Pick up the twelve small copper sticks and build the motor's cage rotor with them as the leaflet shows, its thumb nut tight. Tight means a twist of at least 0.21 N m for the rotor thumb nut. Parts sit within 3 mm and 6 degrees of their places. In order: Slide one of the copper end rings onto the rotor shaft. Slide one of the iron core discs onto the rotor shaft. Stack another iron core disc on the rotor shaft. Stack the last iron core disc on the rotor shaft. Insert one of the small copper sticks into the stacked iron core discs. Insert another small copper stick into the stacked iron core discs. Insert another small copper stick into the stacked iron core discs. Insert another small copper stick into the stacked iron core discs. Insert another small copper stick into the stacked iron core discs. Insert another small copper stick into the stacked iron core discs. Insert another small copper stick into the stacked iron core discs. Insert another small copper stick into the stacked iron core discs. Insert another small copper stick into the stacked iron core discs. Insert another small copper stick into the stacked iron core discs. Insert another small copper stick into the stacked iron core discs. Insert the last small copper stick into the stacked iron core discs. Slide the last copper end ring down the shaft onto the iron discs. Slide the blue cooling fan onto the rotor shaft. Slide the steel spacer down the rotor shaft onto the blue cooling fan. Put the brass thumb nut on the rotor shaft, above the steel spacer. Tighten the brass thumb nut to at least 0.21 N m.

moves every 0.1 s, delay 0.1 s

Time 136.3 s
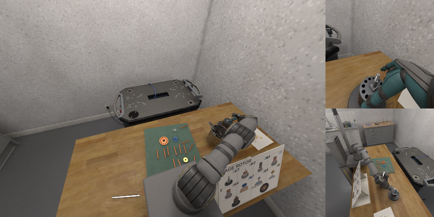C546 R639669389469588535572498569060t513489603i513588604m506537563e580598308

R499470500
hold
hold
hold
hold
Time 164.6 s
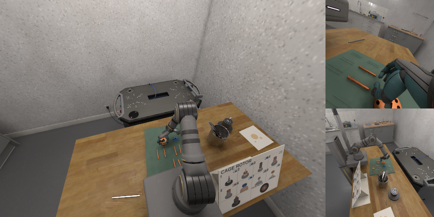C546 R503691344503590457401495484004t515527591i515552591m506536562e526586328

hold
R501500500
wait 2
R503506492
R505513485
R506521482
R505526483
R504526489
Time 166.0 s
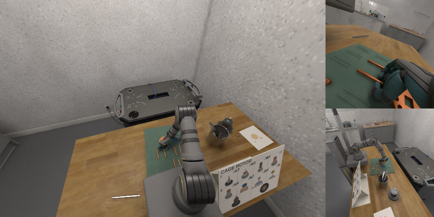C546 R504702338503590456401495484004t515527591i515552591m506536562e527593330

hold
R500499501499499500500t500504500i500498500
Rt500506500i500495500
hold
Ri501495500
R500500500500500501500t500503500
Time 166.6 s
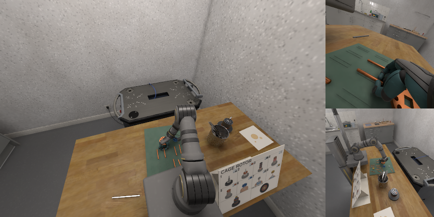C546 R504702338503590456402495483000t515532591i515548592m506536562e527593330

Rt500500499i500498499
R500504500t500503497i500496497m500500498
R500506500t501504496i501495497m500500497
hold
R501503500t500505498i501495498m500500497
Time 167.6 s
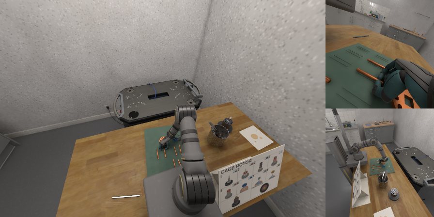C546 R504702338502590456402494483000t515532590i516547592m506536556e527593330

R500483500m500500498
R500479500
R500478500
R500482500m500501499
hold
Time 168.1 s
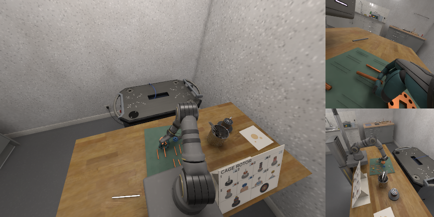C546 R504695338502590456402494483000t515532590i516547592m506537554e528587328

hold
hold
hold
hold
R503489501501500500500
R507477502502501500500
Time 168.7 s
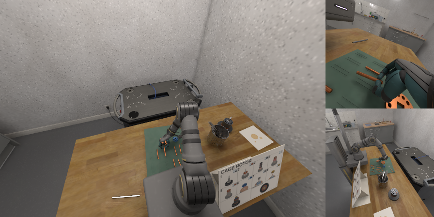C546 R504693338502590456402494483000t515532590i516547592m506537553e528586327

R520464506506503500500
R533457510510505499500
R545453514513507499500
R552451516515508499500
R554450517516509500500
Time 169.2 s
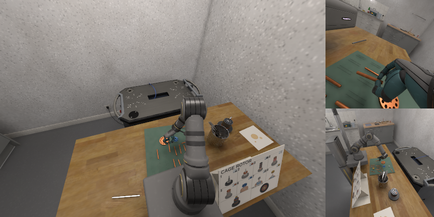C546 R516678342501595468401497489000t515532590i516547592m506537553e532572319

R556450517517509500500
R556451517517509499500
R557451517517509499500e518474466
R557452517517509499500
R558453518517509499500
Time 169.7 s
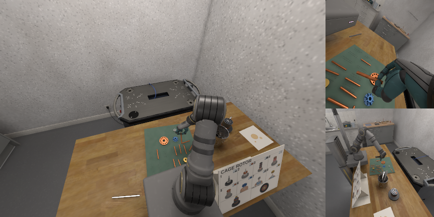C546 R537660349499599490400499500000t515532590i516547592m506537553e539561306

R558455518518509499500
R559456519518510498500
R561459519519510498500
R562462519519510497500
R564466520520510497500
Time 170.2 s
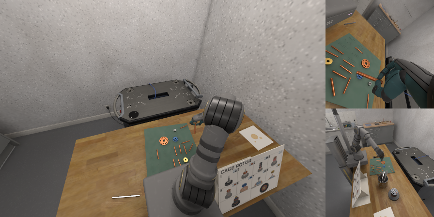C546 R559644357501599514401499513000t515532590i516547592m506537553e544557298

R565470520520511496500
R567475521520511495500
R569479522521511494500
R570485522521511493500t501505498i501494497m500501499
R570492523521512492500
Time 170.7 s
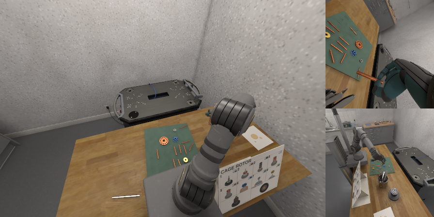C546 R585634366510592538404500526000t515531590i516547592m506538553e551559298

R570498523521512492500
R570504523521512491500
R570508523521512491500
R570511523521512491500e536528506
R569515524521512490500e538533505
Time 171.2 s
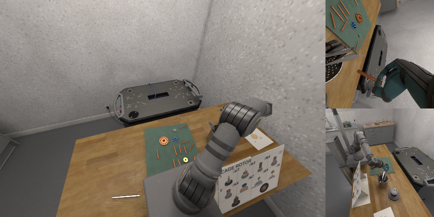C546 R612634375526577558409501540000t515531591i516547592m506538552e562568302

R567522523521512491500
R561533521519511491500
R553543519517510493500
R541550514513508494500
R528553510509506496500
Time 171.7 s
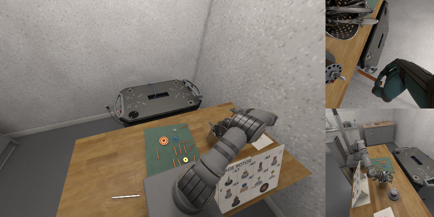C546 R635646383542558570415499552000t515531591i516547592m506538552e576584304

R515548506
R506541503
R502527502
R500515501
hold
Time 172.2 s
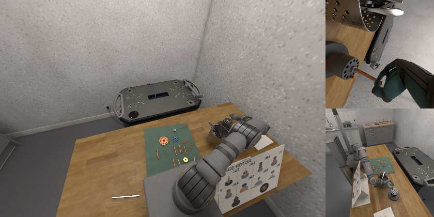C546 R639660385545554571416498555000t515531591i516547592m506538552e581595305

hold
hold
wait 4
R498499500
hold
hold
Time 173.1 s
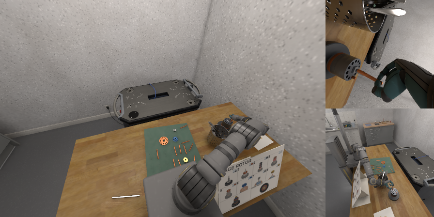C546 R639660385545554571416498555000t515531591i516547592m506538552e581595305

hold
hold
R501503499
R503505497
R503507497
R502507498
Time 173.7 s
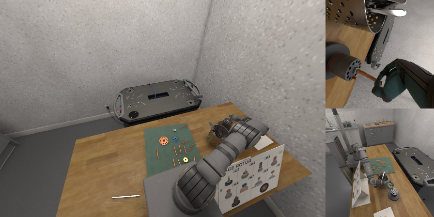C546 R639661384545554571416498555000t515531591i516547592m506538552e581596305

R501508500
R500510500
R500510501
R499509500
hold
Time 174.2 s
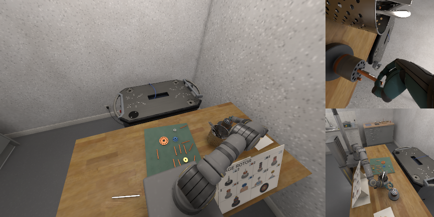C546 R640665384545554571416498555000t515531591i516547592m506538552e582599305

R499503500
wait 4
R499500500
R499501500
R499502500
R500503501
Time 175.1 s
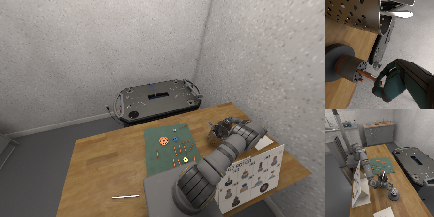C546 R640666384545554571416498555000t515531591i516547592m506538552e582599305

R500503501
hold
hold
R499500500
hold
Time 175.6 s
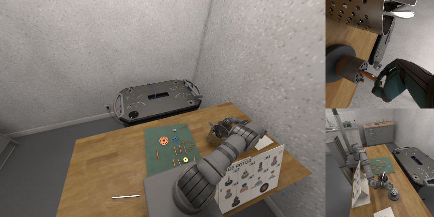C546 R640667384545554571416498555000t515531591i516547592m506538552e582600306

hold
hold
R499500501500500498500
R498501501499500497500
R497502502498500496500
R497503501498500496500
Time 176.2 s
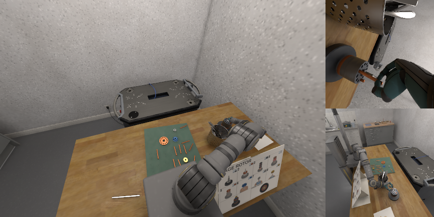C546 R639667384546554571416500555000t515531591i516547592m506538552e582599306

R497504501498501496500
R497506501498501496500
R498514501
R498523501499500498500
R499529501
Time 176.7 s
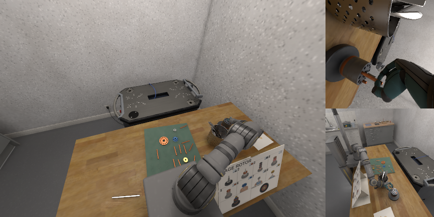C546 R639671384549553569417505555000t515531591i516547592m506538552e581600307

R499530501
R499522500
hold
hold
hold
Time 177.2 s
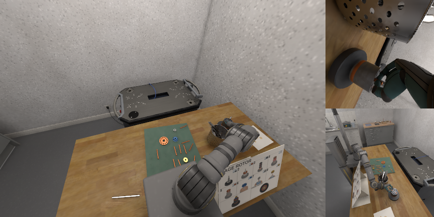C546 R639679384549553569417506555000t515531591i516547592m506538552e582606307

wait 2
Rt500503499i500498499
Rt499500500i500499500
Rt500499500i500501500
Rt500498500i500502500
Rt501497500i500503500
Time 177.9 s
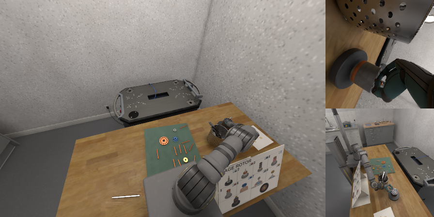C546 R639679384549553569417506555000t515530591i516547592m506538552e582606307

Rt500496500i499504500
Rt500496500i499505500m500499504
Rm500498506
Ri500503500m500500506
Rm500500505
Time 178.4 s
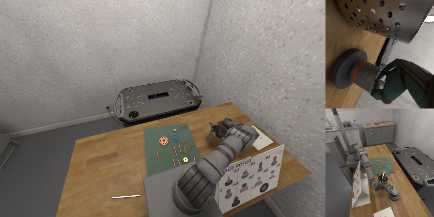C546 R639679384549553569417506555007t515526591i515553592m506537557e582606307

Rm500500504
hold
R500495501
R500487501m500500501
R500475500
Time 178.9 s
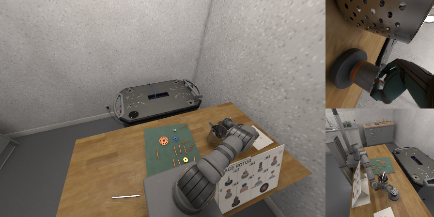C546 R639678384549553569417506555008t515525591i515554592m506537562e582605307

R499464500
R499458500
R499459501
R499468501
R500480500
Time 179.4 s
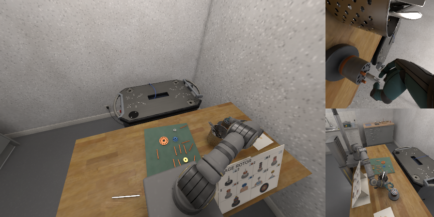C546 R639666384549553569417506555008t515525591i515554592m506537562e579595307

R500490500
hold
hold
hold
R490492496498499501500t500502500i500498500
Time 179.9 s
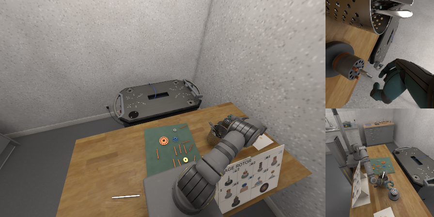C546 R639662384549553569417506555008t515525591i515554592m506537562e579594307

R479484492495497502500t500502499i500497499e490473496
R463475485491495504500i500498500
R451471479488494506500i500498499
R440472474485492507500i500500501
R434476471484491508500i500498499
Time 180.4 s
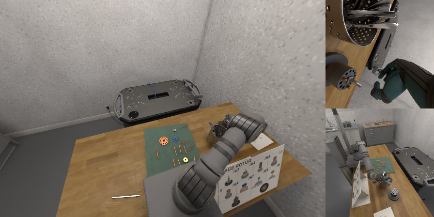C546 R626655378543562565414507550004t515527590i515551591m506537562e572579305

R430482470483490509500i500501500
R428487469482490509500
R427491468481490509500
R426493469481490509500
R426495469481490509500
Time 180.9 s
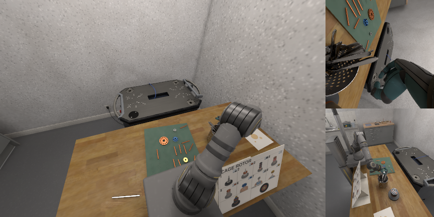C546 R599650367528579554408507537005t515527590i515552591m506537562e557564300

R426498471481490509500
R425502472480490508500
R425506474480490508500
R425511477479490507500
R425516479479490507500
